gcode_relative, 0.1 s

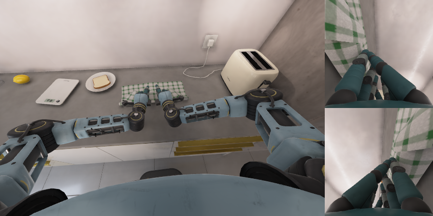R 556 -48 94, 97 15 -19, -19 -3 -98, 0, tips 18 20 129, 19 31 141, -19 10 140, -19 -12 140. L 556 44 94, 97 -14 -19, 19 -3 98, 0, tips 18 -20 129, 19 -30 141, -19 -12 140, -19 10 139. Base. Camera 125 -8 539, 56 -6 -83, -11 -99 0

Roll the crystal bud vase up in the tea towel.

T1 G91 G1 X-0.1 Y0.0 Z-0.6
T2 G91 G1 X-0.1 Y0.1 Z-0.7
T2 M100 (thumb) 0.0 -1.0 -0.5
